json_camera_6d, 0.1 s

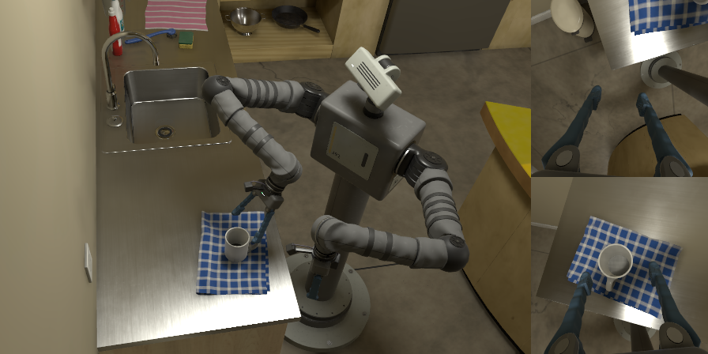R -61 158 1777, -50 75 44, -53 -67 52, 112. L 148 311 1615, -8 66 75, 26 -71 66, 71. Camera 1567, 8 -66 -75
{"right": {"position": [-0.061, 0.158, 1.777], "rotation": [-0.681, -0.029, -0.732, -0.532, -0.666, 0.522], "gripper": 0.112}, "left": {"position": [0.148, 0.311, 1.615], "rotation": [-0.963, -0.245, 0.113, 0.257, -0.710, 0.655], "gripper": 0.071}}

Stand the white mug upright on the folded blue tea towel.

{"right": {"position": [-0.065, 0.097, 1.772], "rotation": [-0.684, -0.024, -0.730, -0.531, -0.669, 0.520], "gripper": 0.112}, "left": {"position": [0.149, 0.311, 1.615], "rotation": [-0.963, -0.245, 0.112, 0.257, -0.710, 0.656], "gripper": 0.071}}
